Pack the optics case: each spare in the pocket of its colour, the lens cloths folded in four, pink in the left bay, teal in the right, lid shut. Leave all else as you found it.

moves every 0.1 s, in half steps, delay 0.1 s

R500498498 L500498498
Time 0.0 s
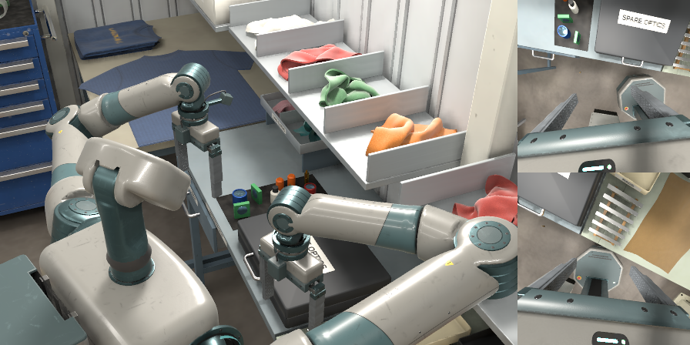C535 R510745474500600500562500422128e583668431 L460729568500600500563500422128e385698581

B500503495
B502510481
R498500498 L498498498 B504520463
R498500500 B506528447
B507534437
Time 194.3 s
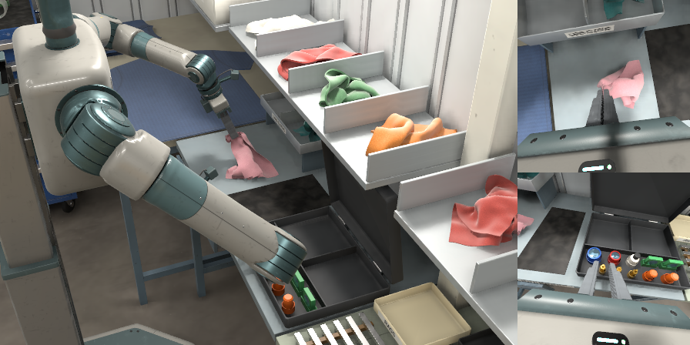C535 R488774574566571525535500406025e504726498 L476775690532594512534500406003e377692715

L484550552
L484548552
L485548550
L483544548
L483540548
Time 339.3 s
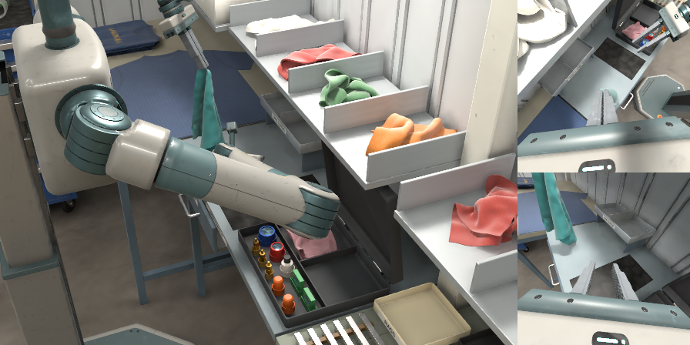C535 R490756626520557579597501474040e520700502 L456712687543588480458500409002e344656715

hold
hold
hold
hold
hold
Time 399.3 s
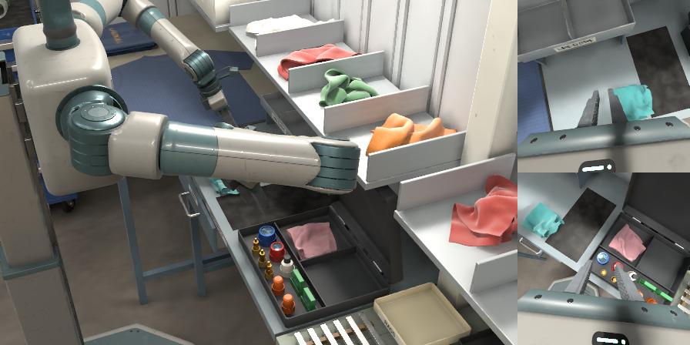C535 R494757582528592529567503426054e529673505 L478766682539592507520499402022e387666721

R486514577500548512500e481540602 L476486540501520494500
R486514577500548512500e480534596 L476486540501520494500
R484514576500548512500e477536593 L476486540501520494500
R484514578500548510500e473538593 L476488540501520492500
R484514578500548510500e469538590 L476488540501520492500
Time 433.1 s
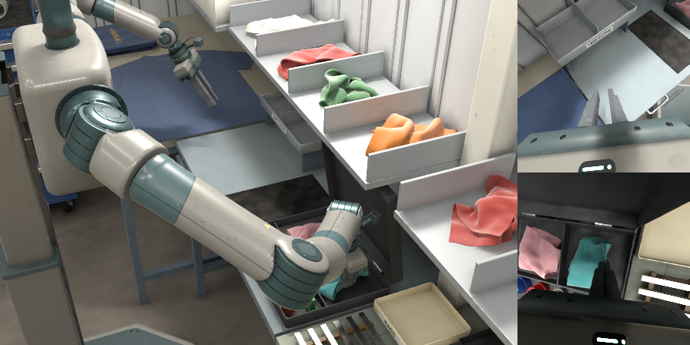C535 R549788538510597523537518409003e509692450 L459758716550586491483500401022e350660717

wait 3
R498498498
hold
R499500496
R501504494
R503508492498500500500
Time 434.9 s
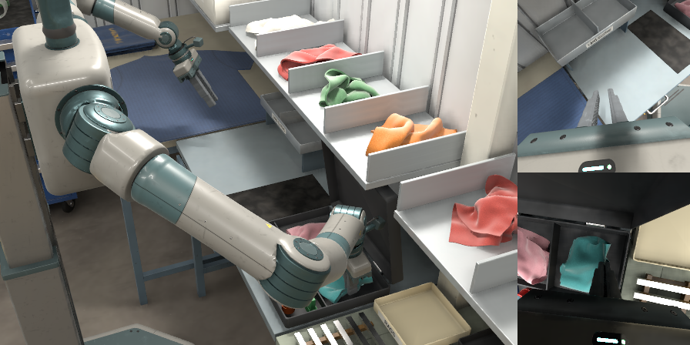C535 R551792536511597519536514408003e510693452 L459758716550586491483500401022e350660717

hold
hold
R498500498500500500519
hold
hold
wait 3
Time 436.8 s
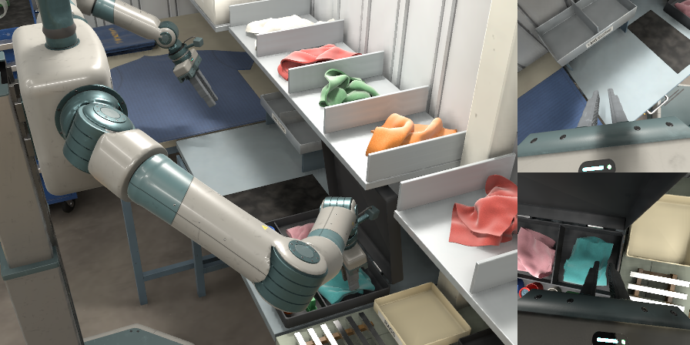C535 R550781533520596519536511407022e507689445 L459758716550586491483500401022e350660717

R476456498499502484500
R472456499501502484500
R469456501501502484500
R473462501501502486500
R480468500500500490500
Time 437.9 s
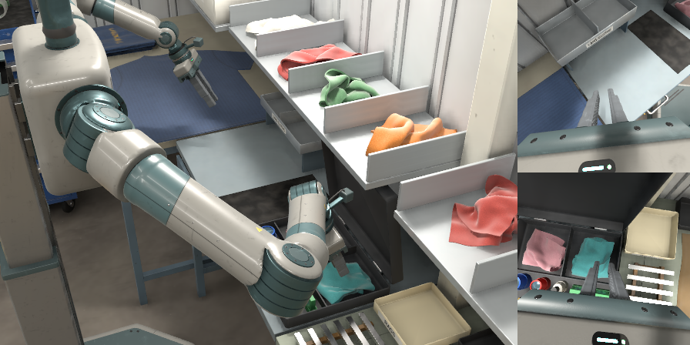C535 R544771534533592518536505407022e505686441 L459758716550586491483500401022e350660717

hold
hold
R498500500
R496502499
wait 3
R498498498
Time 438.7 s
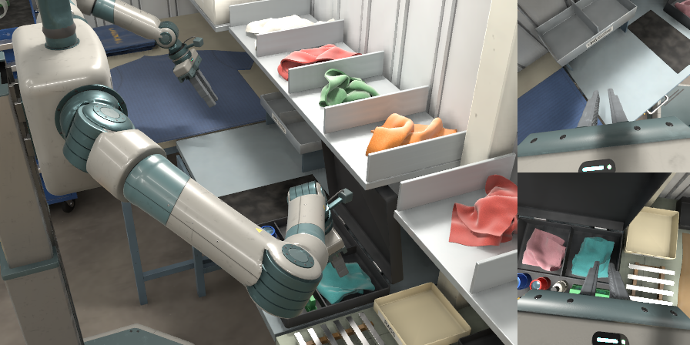C535 R543771534533592518536505407022e505686441 L459758716550586491483500401022e350660717

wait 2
R498500510500500500540
R498502522498500500540
R498506542498500500540
R498510557498502500540
R498512569498502498534
R497512573e535526577
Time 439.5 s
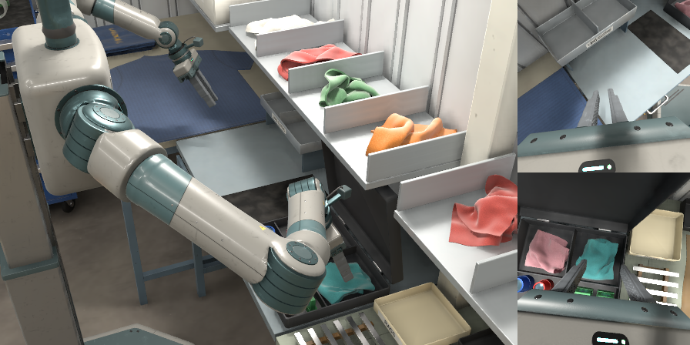C535 R543772540533593517536505407100e509690448 L459758716550586491483500401022e350660717

R497510575496500497500
R497510573
R497510573496502499500
R495510572
R497510575
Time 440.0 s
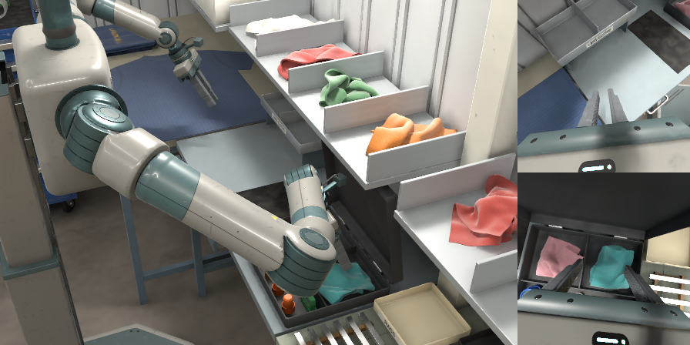C535 R543775554534593515535502406100e515695463 L459758716550586491483500401022e350660717

R497510573498500498500
R498510565498500498500
R497508550
R498506532
hold
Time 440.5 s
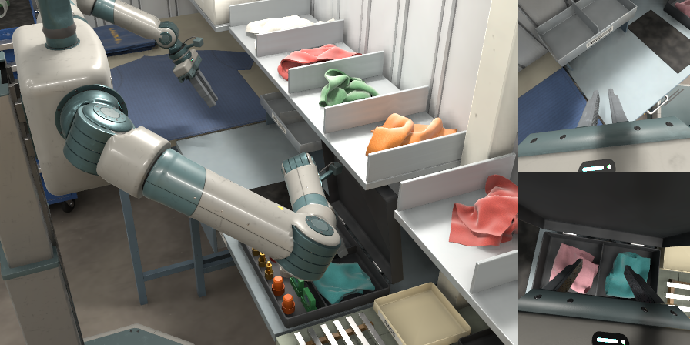C535 R543777567535593513535501406100e517699475 L459758716550586491483500401022e350660717

hold
hold
R498498498
hold
R499498496500500500460
R504500491498502500460
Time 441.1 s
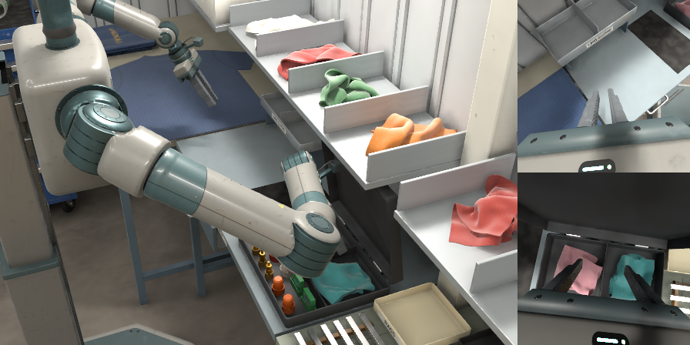C535 R542777569535593514535501406092e517699476 L459758716550586491483500401022e350660717

R509502481494504497460e505492505
R518506471491506496484
R521510461487506496500
R526512456485506495500
R529514454483506493500
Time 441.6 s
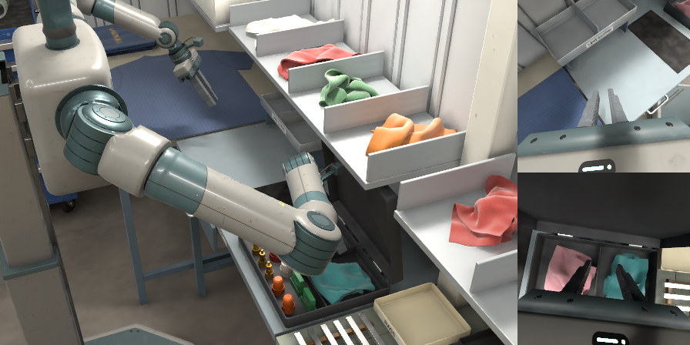C535 R546779564537593507532494405060e518698476 L459758716550586491483500401022e350660717

R528516456485506493500
R525518462487506494500
R517522473491504496500
R511526482
R508526489496502499500
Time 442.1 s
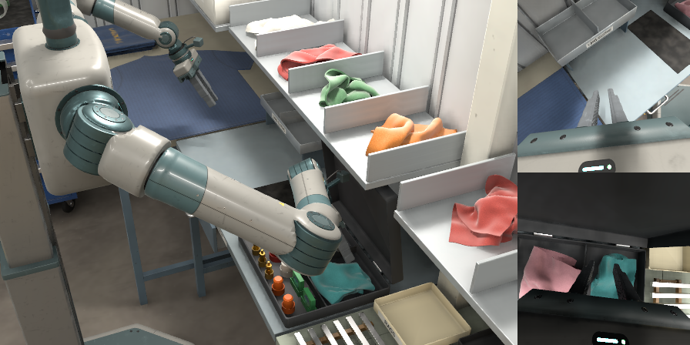C535 R550783557540591498528485405045e518699477 L459758716550586491483500401022e350660717

R505526493
R505526495
R503528496
R505528497
R505528497
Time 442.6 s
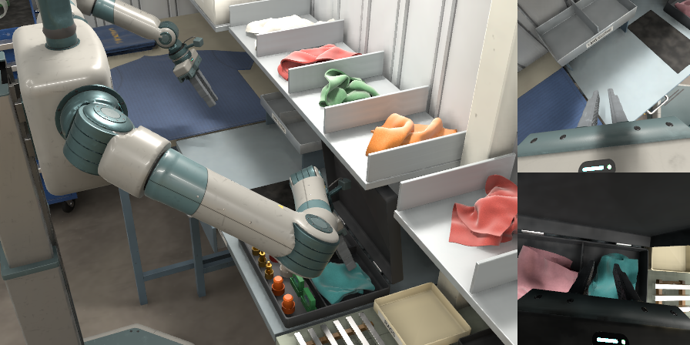C535 R551788557540591497528484405045e517702478 L459758716550586491483500401022e350660717

R503522496e499506508
R503518496
hold
hold
hold
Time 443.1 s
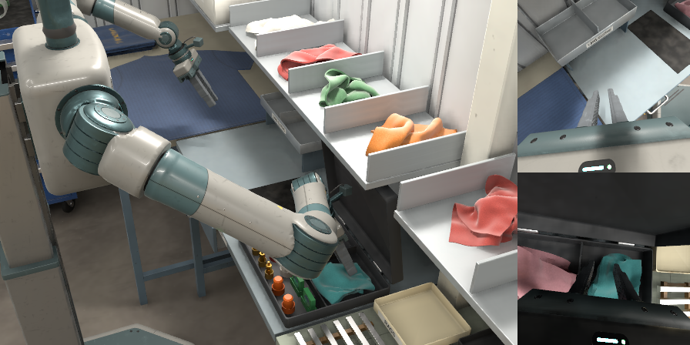C535 R552792556540591497528484405045e516703479 L459758716550586491483500401022e350660717

hold
R498500498500500500495
hold
R498500498500500500495
R498498498
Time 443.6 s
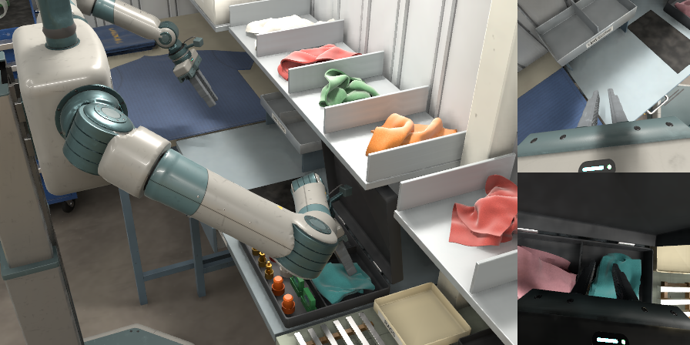C535 R552792556540591497528484405035e516703479 L459758716550586491483500401022e350660717

R498498498500500500494
hold
hold
hold
R500498498500500498495
hold
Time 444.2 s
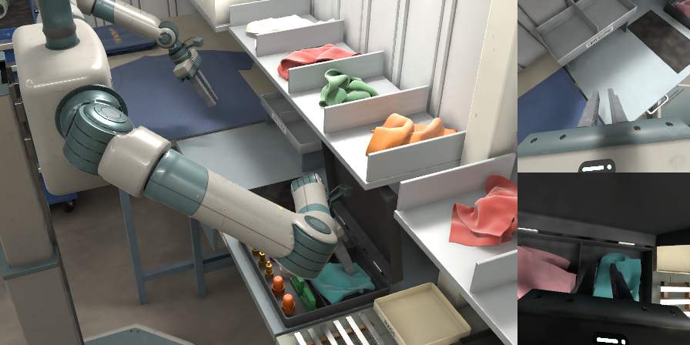C535 R552792556540591497528484405024e516703479 L459758716550586491483500401022e350660717

R498498498500500500495
hold
R498498498500500500495
hold
R500498498500500500497
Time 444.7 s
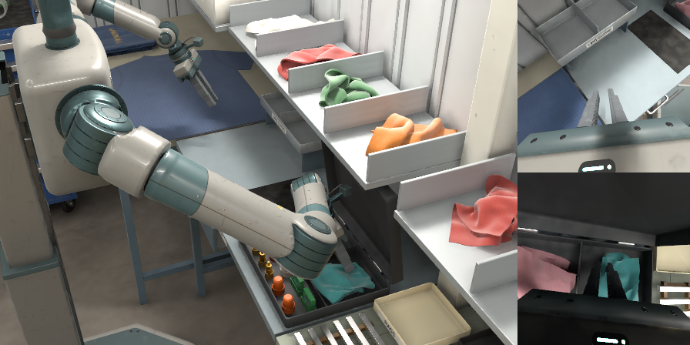C535 R552792556541591497528484405015e516703479 L459758716550586491483500401022e350660717

hold
hold
hold
R498500498502500500496
hold
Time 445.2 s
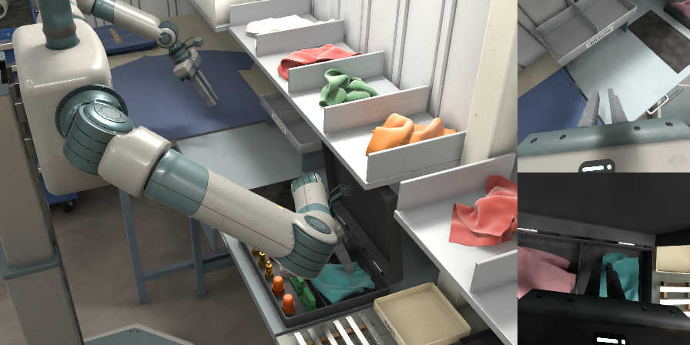C535 R552792556540591497528484405011e516703479 L459758716550586491483500401022e350660717

hold
R498498498
R498498498500500500497
hold
R498498498500500500497
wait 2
R498494500
R498490500
R498482502
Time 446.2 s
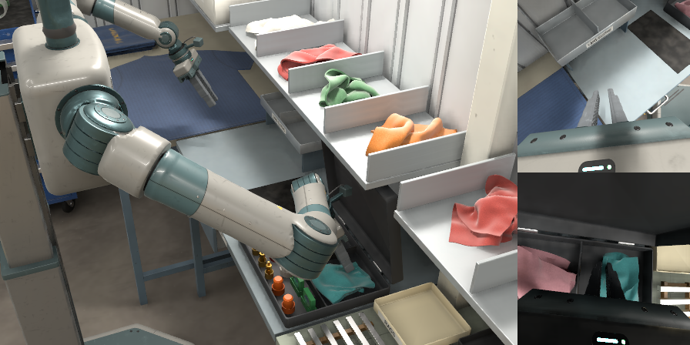C535 R552792556540591497528485405011e516703478 L459758716550586491483500401022e350660717

R496478501
R496474501
R495472503
R495470503502498498500
R493470505504498501500
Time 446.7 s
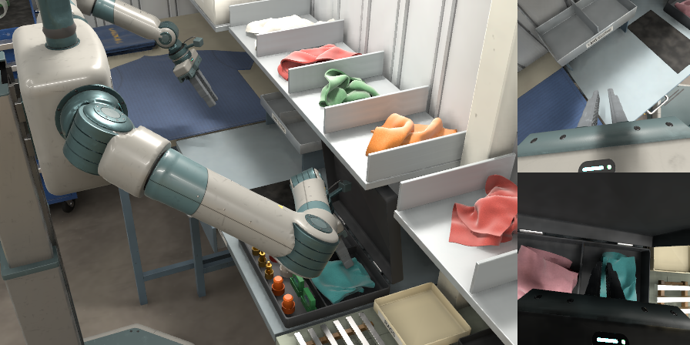C535 R551788557540591497528485405011e517701478 L459758716550586491483500401022e350660717

R493470505508496501500
R493470505510496502500
R491470504512496502500
R491470502512496502500
R491474502510496502500e502484480
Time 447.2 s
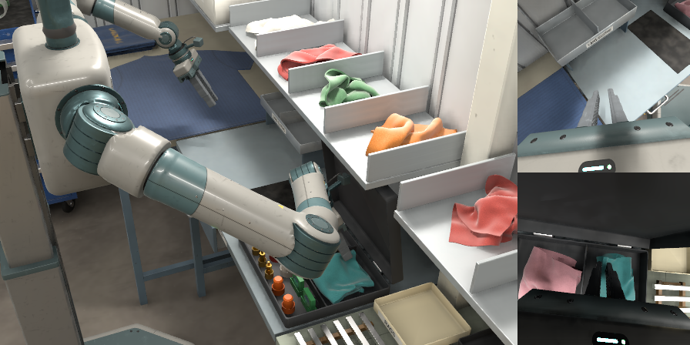C535 R550782558540592503530490405011e517699474 L459758716550586491483500401022e350660717

R493478503508496501500
hold
hold
hold
hold
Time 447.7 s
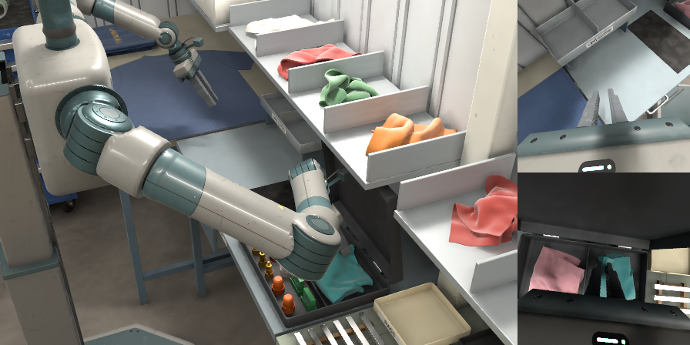C535 R549779559539592507532494405011e517697472 L459758716550586491483500401022e350660717

R501500496502500500500
R503506494
R506512489502500502500
R508518487504498503500
R509522485
R509524485504498503500
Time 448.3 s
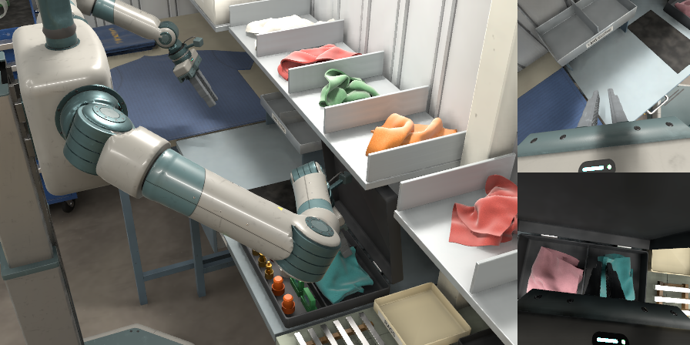C535 R550781558538592508532495406011e516697470 L459758716550586491483500401022e350660717

R509524485504498503500
R506524487506498503500
R506524489
R504522489506498501500
R504518491
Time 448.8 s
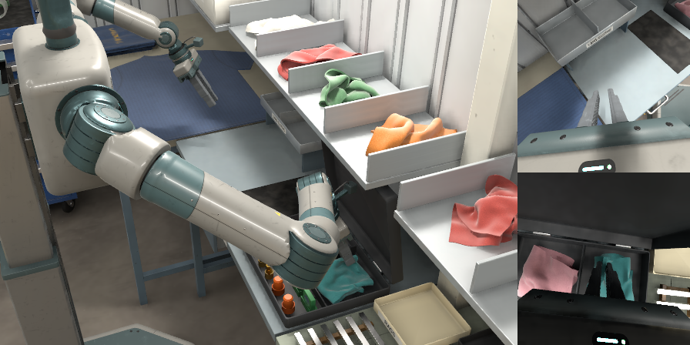C535 R552786556536593511534498406011e515699467 L459758716550586491483500401022e350660717

R503514492504498501500
hold
hold
hold
hold
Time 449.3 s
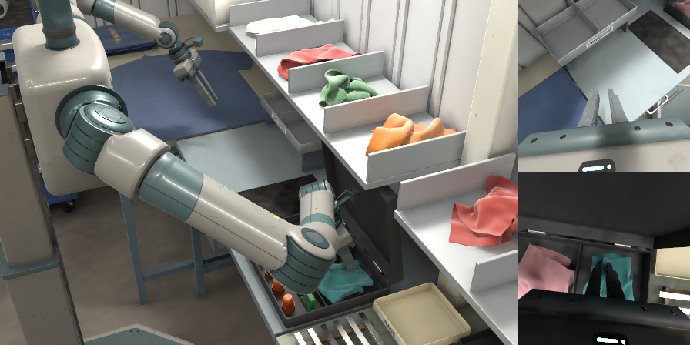C535 R553788555535593513535500406011e514700466 L459758716550586491483500401022e350660717

R498500498500500500523
hold
hold
hold
hold
hold
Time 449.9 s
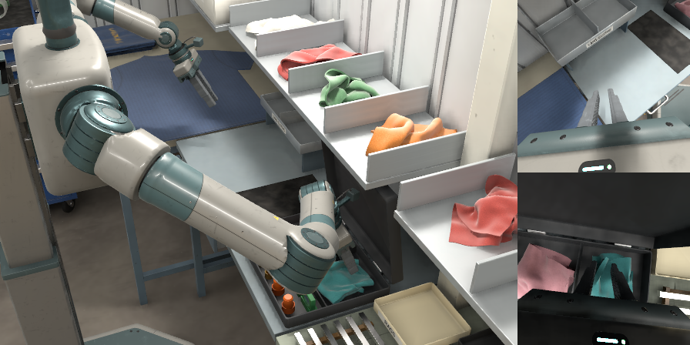C535 R553789555535593513535500406034e514700466 L459758716550586491483500401022e350660717

R498494500
R496488501
R495482505
R493476507
R490472510
R485468514
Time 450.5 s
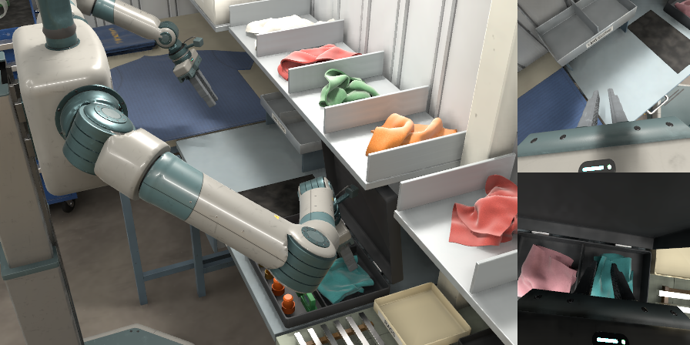C535 R552786556536593513535500406034e514699467 L459758716550586491483500401022e350660717

R478466518502500498500e508488510
R471464523503500496500
R467464526503500494500
R464464530503500494500
R462464530503500492500
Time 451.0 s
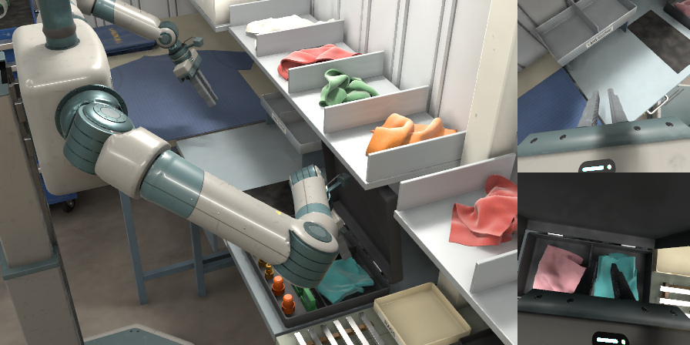C535 R547779560538592514535501406034e516697468 L459758716550586491483500401022e350660717

R462466530
R467470524501500494500
R474476520
R483484513501500496500
hold
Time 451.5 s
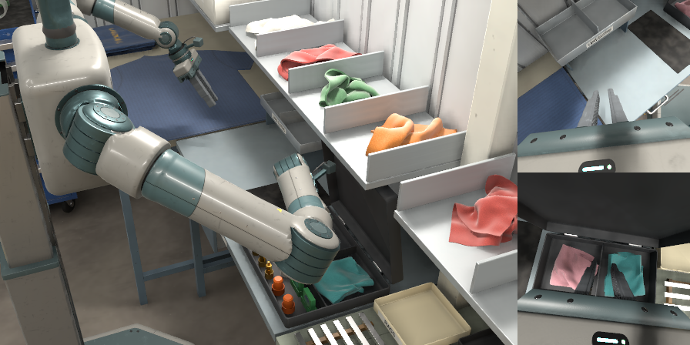C535 R541774566541590515535500406034e516698472 L459758716550586491483500401022e350660717

hold
hold
hold
R504502489500500502474
R512504480
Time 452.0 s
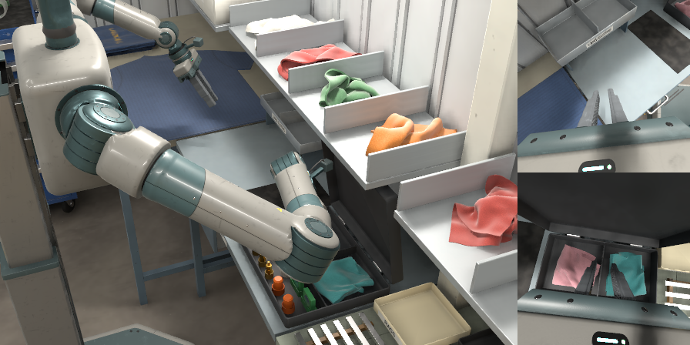C535 R541774566541590515535500406019e516698472 L459758716550586491483500401022e350660717

R524510468499500504500
R532514457499500504500e497484471
R538518450499500504500
R540520446499500506500
R540522446499500506500
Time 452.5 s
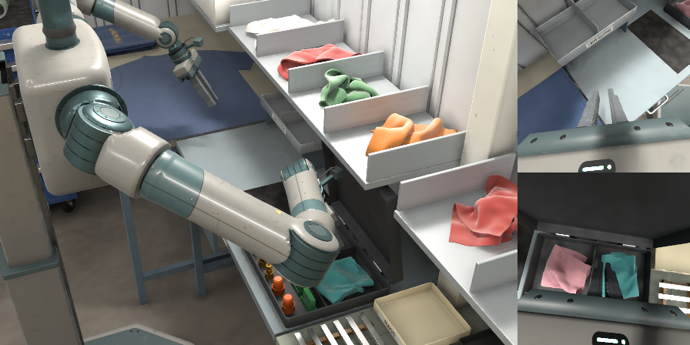C535 R547777559539591515535500406006e515696466 L459758716550586491483500401022e350660717

R540522446499500506500
R538524450499500506500
R533526455497500506500
R525528464497500506500
R519530475497500506500
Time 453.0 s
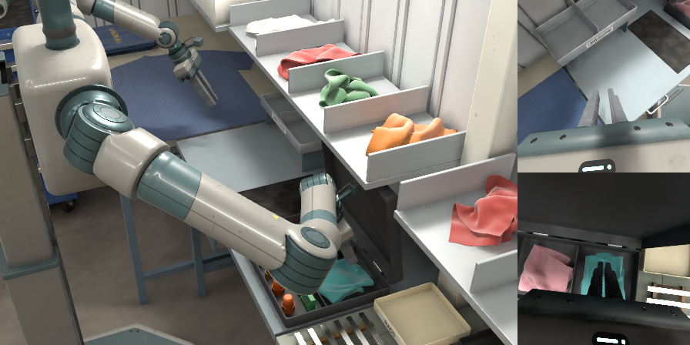C535 R554782550535593513535500406006e514695461 L459758716550586491483500401022e350660717

R511532484
R506532491499500504500
R503532492499500504500
R503530494499500506500e503506515
R503530494
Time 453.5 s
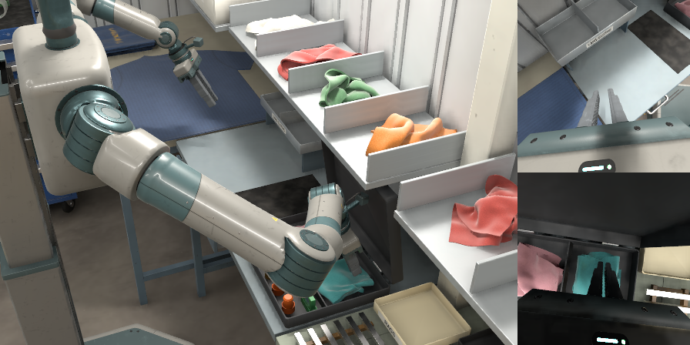C535 R555788548532594512535501406006e513697462 L459758716550586491483500401022e350660717

R503528494497500504500
R503524494499500504500
R503520494
R501512496500500502500
hold
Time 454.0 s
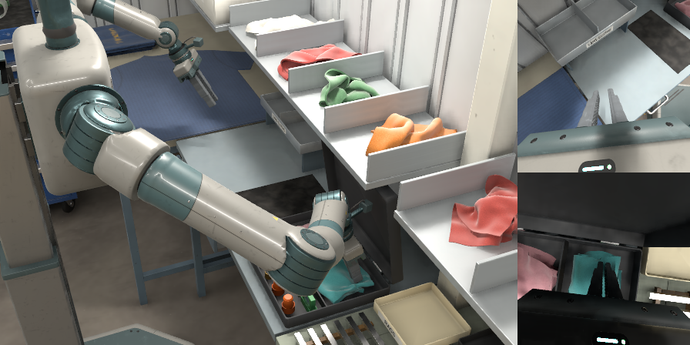C535 R556793547529595512535501406006e513698463 L459758716550586491483500401022e350660717

R498502498
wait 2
R501502496
R501502492
R502502488
R505502483
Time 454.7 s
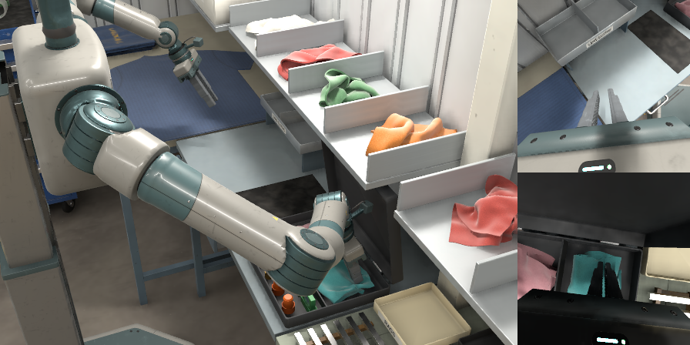C535 R556793547529595511535500406005e513698463 L459758716550586491483500401022e350660717

R506502481
R506502479
R504502476
R504502476
R504502478
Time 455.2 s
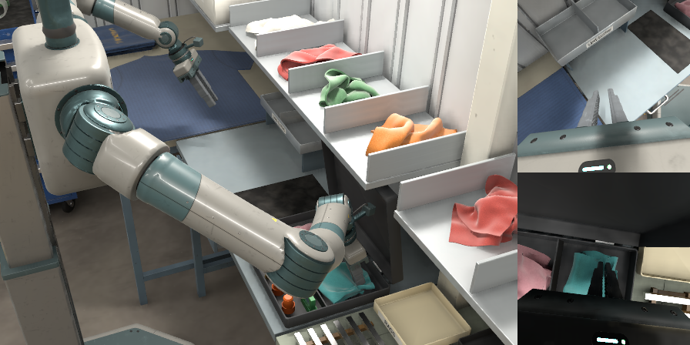C535 R558793544529595512535501406005e513697461 L459758716550586491483500401022e350660717

R503502482
hold
hold
hold
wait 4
R499496496
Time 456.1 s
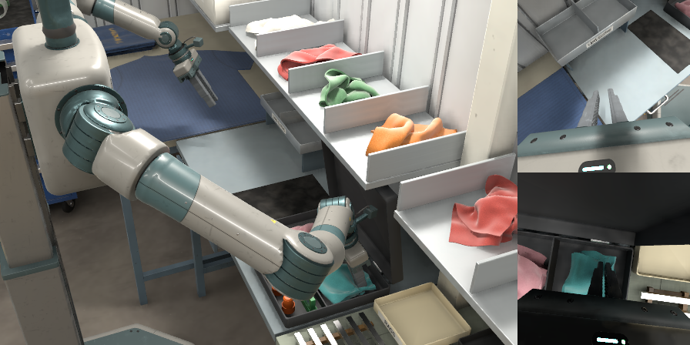C535 R558793542529595512535501406005e512697460 L459758716550586491483500401022e350660717

R499490496
R497480495500502498500
R496470497
R494464497503500496500
R494462499501500496500
R491460504501500496500e505482493
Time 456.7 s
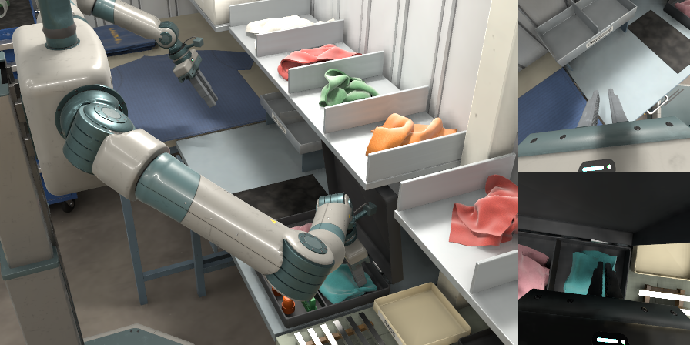C535 R558789542530595512534501406006e512695458 L459758716550586491483500401022e350660717

R485460514503500494500e506484499
R477462524503500494500
R470466533503500492500
R464470540
R463472546503500492500
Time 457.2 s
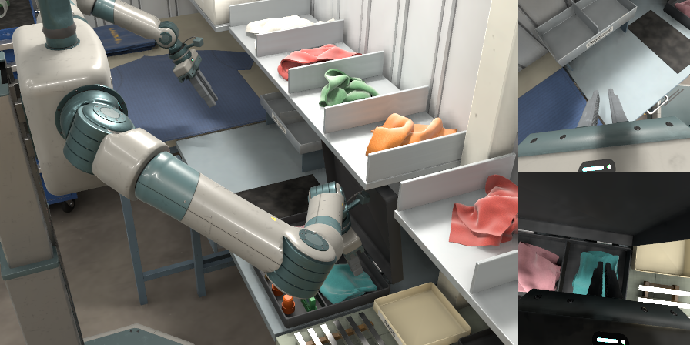C535 R554782546534593513534501406006e513693458 L459758716550586491483500401022e350660717

R461474548503500492500
R461476548503500492500
R461474548503500492500
R461474548503500492500
R461474548503500492500e511510539
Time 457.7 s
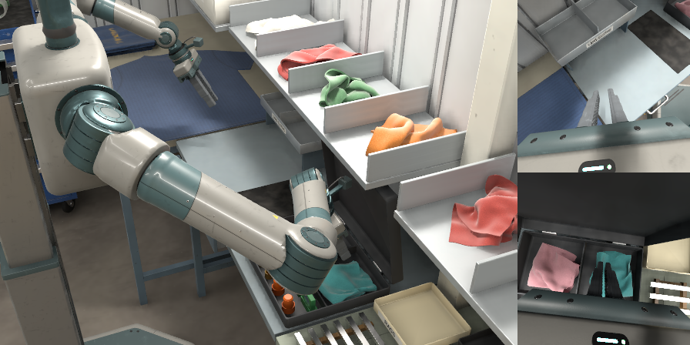C535 R547777555538591515534501406006e514696463 L459758716550586491483500401022e350660717

R461474546503500492500
R466478541
R472482529501500496500
R482488519
R490492508500500498500
